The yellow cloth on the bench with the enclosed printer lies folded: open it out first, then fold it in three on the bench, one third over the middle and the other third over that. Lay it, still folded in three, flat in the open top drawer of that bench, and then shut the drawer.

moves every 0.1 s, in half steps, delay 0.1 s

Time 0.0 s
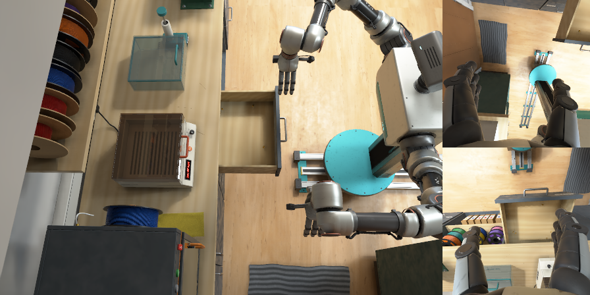C569 R541803437500600500500500400126t500425645i523574647m500574647r477574647e589759507 L554789297500600500500500600126t500576645i523426647m500426647r477426647e635747286

hold
R500494500 L500494500
R500480500e500482500 L500480500e500482500
R500464500e500464500 L500464500e500464500
R500456500e500456500 L500456500e500456500
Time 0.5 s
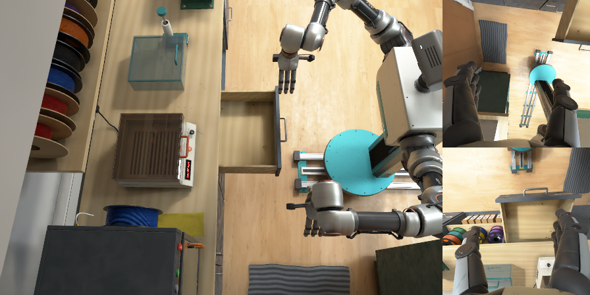C569 R541799437500600500500500400126t500425645i523574647m500574647r477574647e589755507 L554785297500600500500500600126t500576645i523426647m500426647r477426647e635743287

R500460500e500458500 L500458500e500458500
R500470500e499464503 L500470500e501464497
R500486500 L500488500
hold
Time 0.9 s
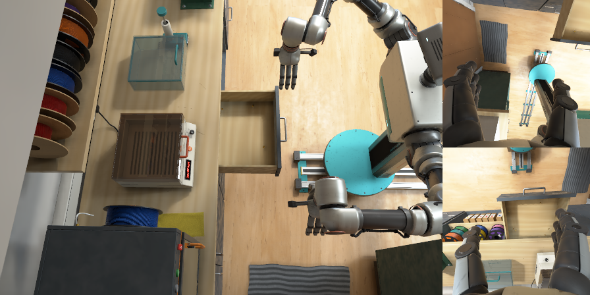C569 R542792437500600500500500400126t500425645i523574647m500574647r477574647e589748507 L554778297500600500500500600126t500576645i523426647m500426647r477426647e635736286

hold
hold
hold
hold
R497500499
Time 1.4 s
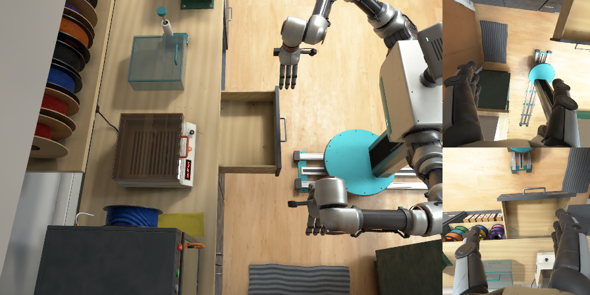C569 R541792437500600500500500400126t500425645i523574647m500574647r477574647e589748507 L554778297500600500500500600126t500576645i523426647m500426647r477426647e635736286

R491502501501500504500
R482502502499502510500
R472502504500502514500
R463502505500502519500
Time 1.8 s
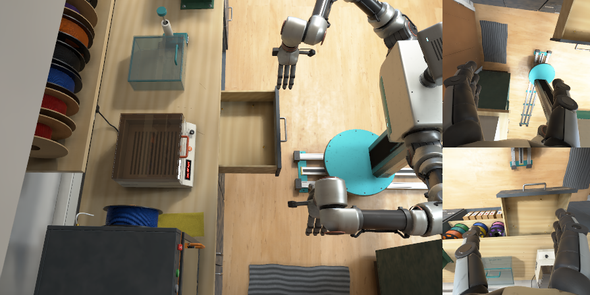C569 R538793438494600500499500400126t500425645i523574647m500574647r477574647e589749508 L554778297500600500500500600126t500576645i523426647m500426647r477426647e635736286

R454500506500500526500
R445498507499500532500
R438494507500500536500
R433490508499498539500
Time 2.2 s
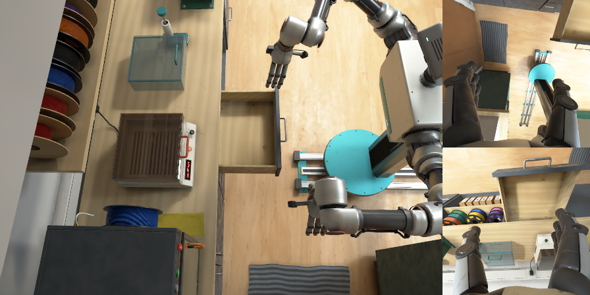C569 R525792439472596500499500400126t500425645i523574647m500574647r477574647e589750510 L554778297500600500500500600126t500576645i523426647m500426647r477426647e635736286

R428484506499494543500e504502514
R425478501500490548500
R425470499499486550500
R429466494499482553500
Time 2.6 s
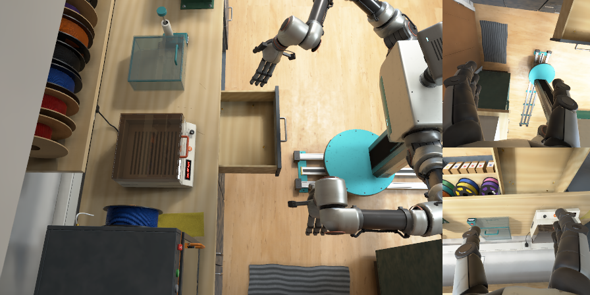C569 R509787440443582497505501400126t500425645i523574647m500574647r477574647e589752513 L554778297500600500500500600126t500576645i523426647m500426647r477426647e635736286

R435460488500478555500e502514525
R446458480503472556500e504514524
R462456470505466556500e503518527
R478458459508462557500e501522528
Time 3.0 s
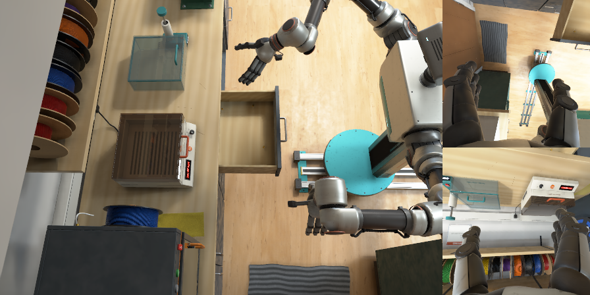C569 R495776434415550482526511404126t500425645i523574647m500574647r477574647e589755517 L554778297500600500500500600126t500576645i523426647m500426647r477426647e635736286

R498466449512456555500e500524529
R518476440515450552500e501526531
R537486433517444548500e502524529
R557496427517440544500e503524527
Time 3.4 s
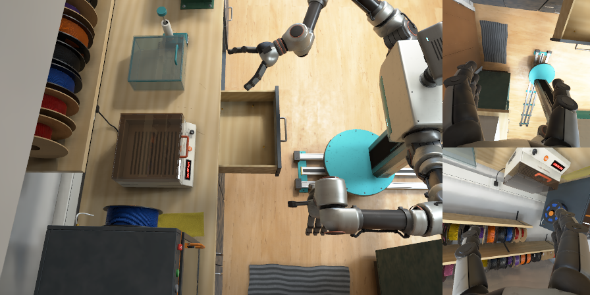C569 R499771422412524458548532418126t500425645i523574647m500574647r477574647e590759522 L554778297500600500500500600126t500576645i523426647m500426647r477426647e635736286

R574504423515438538500e502524525
R584510427511434528500e501522521
R581512438509434513500e501518516
R569516455509442496500e501510509
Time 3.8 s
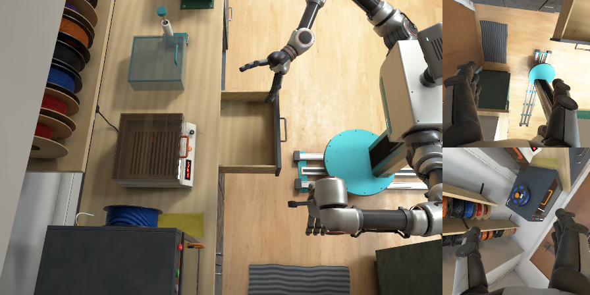C569 R516772406436513424570551450126t500425645i523574647m500574647r477574647e591762526 L554778297500600500500500600126t500576645i523426647m500426647r477426647e635736286

R550516475511452481500e499504503
R531518496516464470500e499500498
R517520515521478463500e498496494
R503528534527490456500e497496492
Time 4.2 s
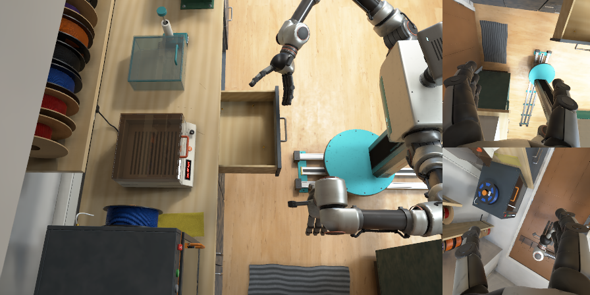C569 R525777404462532413589539475126t500425645i523574647m500574647r477574647e591762526 L554778297500600500500500600126t500576645i523426647m500426647r477426647e635736286

R492532550533500455500e497494492
R483534566535512455500e499492491
R479532578537522457500e501490490
R476530587538530459500e501488490
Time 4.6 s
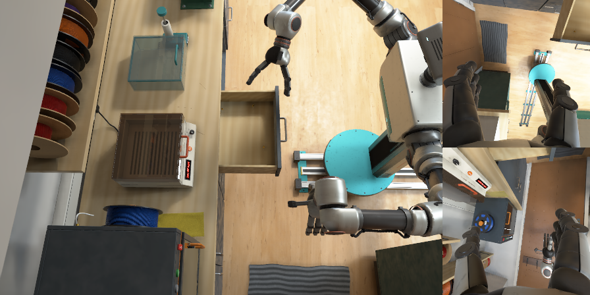C569 R522785418471562427596514474126t500425645i523574647m500574647r477574647e591761525 L554778297500600500500500600126t500576645i523426647m500426647r477426647e635736286

R476524595537536462500e500488488
R478520598536542464500e500488488
R482514597533544467500e501490490
R486506595531546470500e499490491
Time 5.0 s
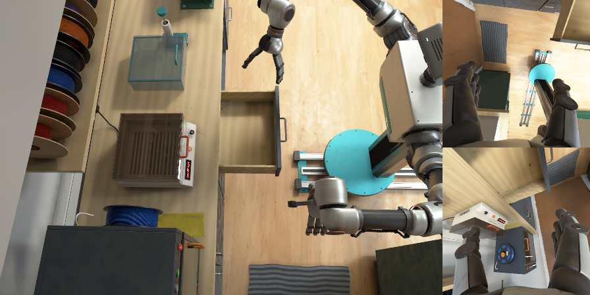C569 R517790439474584453586498449126t500425645i523574647m500574647r477574647e591759524 L554778297500600500500500600126t500576645i523426647m500426647r477426647e635736286

R489502590529546474500e499492491
R494500583525542479500e499492491
R497498573521540481500e500492493 L500500500
R500494562519536485500e499492491
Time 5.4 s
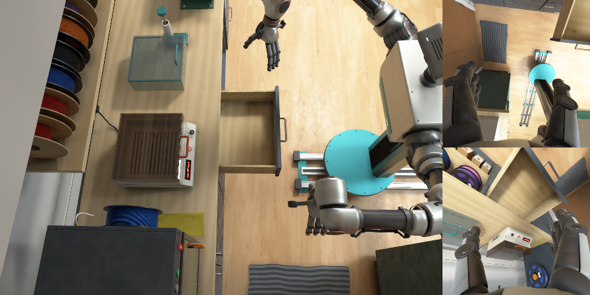C569 R516791458478595476565497424126t500425645i523574647m500574647r477574647e591758523 L554778297500600500500500600126t500576645i523426647m500426647r477426647e635736286

R501494549516530487500e499494491
R502494539512522490500e497498492
R501496528508516495500
R501498516505510497500
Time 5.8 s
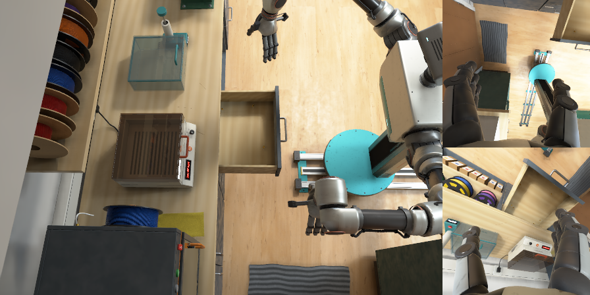C569 R516790467481598488551499414126t500425645i523574647m500574647r477574647e591758522 L554778297500600500500500600126t500576645i523426647m500426647r477426647e635736286

hold
hold
hold
B503500500
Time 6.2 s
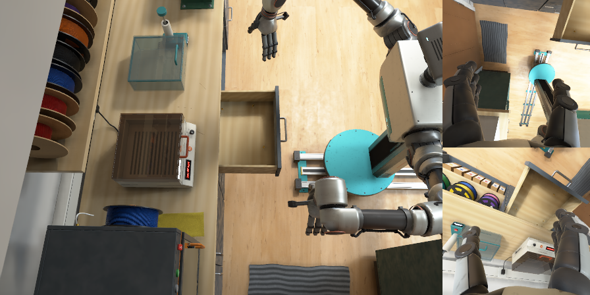C569 R516790468482598490549500413126t500425645i523574647m500574647r477574647e591757522 L554778297500600500500500600126t500576645i523426647m500426647r477426647e635736286

B513500500
B528499500
B542499501
B552499501
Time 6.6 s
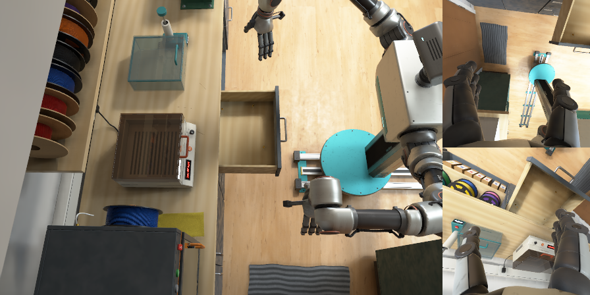C569 R507789468481598490550500413126t500425645i523574647m500574647r477574647e580757522 L545778297500600500500500600126t500576645i523426647m500426647r477426647e625736287

B557499501
B556499501
B550499501
B540499501
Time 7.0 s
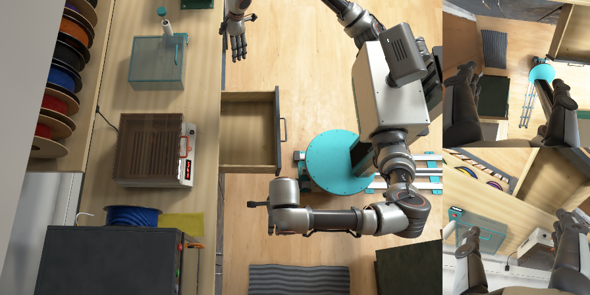C569 R481790468482598490550500413126t500425645i523574647m500574647r477574647e556757522 L519779297501600500499500600126t500576645i523426647m500426647r477426647e601736287

B525499500
hold
B499500491
B498500477
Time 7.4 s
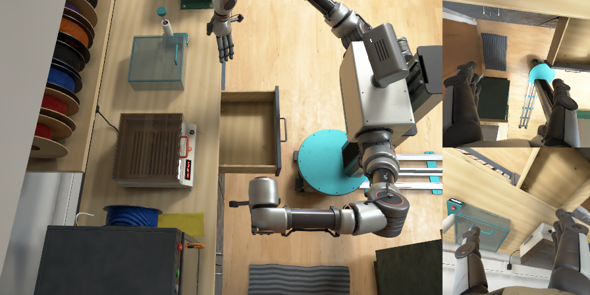C569 R475790469482598490549500413126t500425645i523574647m500574647r477574647e550757523 L512779298500600500500500600126t500576645i523426647m500426647r477426647e594736287

B499500466
B500500468
B501500483
hold
